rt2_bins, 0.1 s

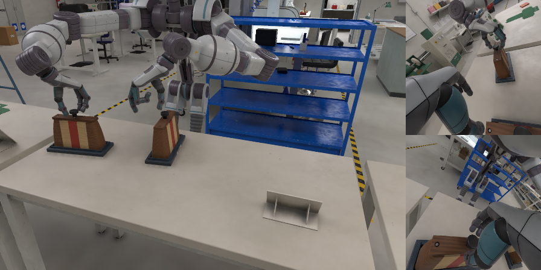R 767 -145 185, 1 3 -100, -96 28 0, 48, tips 21 24 153, 33 92 155, 9 92 155. L 746 197 236, 0 0 -100, -66 76 0, 46, tips 21 -13 152, 22 -103 153, 9 -54 92. Base. Camera 1639 748 627, -84 -31 -44, -35 94 1

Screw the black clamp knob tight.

0 128 128 129 127 127 147 152 128 128 128 128 128 128 128 128 128 128 128 128 128 128 128 157 128 128 128 128 128 128 128 128 128 128 128 128
